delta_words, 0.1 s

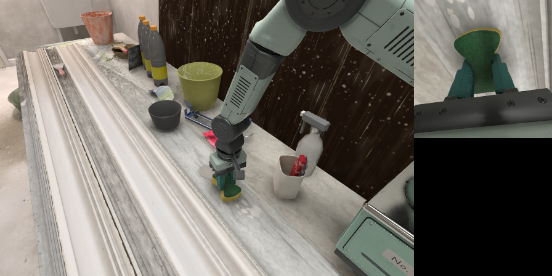R 59 556 460, 0 100 0, -92 0 -40, 30. Camera 1288, 0 63 77, 100 0 0

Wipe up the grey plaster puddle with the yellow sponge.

R left 3 down 9 away 5 ccw 1 close 3
